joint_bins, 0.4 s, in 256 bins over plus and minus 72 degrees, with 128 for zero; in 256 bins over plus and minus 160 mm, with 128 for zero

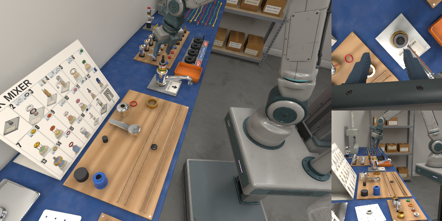R joints 29 16 -5 108 -2 41 25, 484 -288 204, 20 -19 -96, -83 -56 -6, 54. Torso joints 531. Camera 499 431 641, -6 -66 -75, -100 -1 9

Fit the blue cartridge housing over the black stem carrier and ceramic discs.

106 129 127 127 120 138 170 125 128
